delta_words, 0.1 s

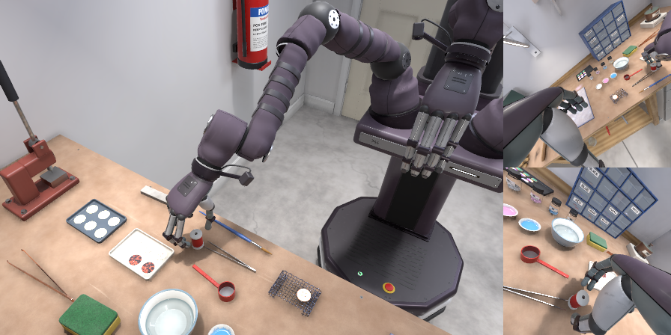R -127 675 525, 0 100 0, -74 0 -68, 49, tips 15 10 140, 24 74 141, 6 74 140, -9 32 71, -22 32 63. L 305 423 526, 0 100 0, 54 0 84, 114, tips 15 24 137, 21 -109 141, 4 -109 141, -13 -110 136, -28 -111 118. Camera 719, 0 67 74, 100 0 0

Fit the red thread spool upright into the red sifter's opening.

R down 3 near 1 tipaway 0 open 1t500500500i500501499m500500500r500500500l500500500 L right 0 tipaway 0
